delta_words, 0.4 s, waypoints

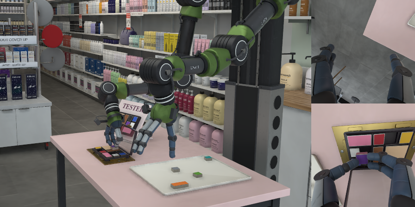R -170 528 1756, 1 100 -1, -48 1 88, 17, tips 0 -17 129, 12 17 131, -12 17 130. L 5 374 1201, -21 95 -21, 68 30 67, 126, tips 0 75 145, 12 -74 147, -12 -74 147. Base. Camera 1439, 0 19 98, 100 -1 0

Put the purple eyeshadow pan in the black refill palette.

R left 8 down 13 away 8 cw 1 close 15t500506497i500496498m500496498 L right 0 B500500500
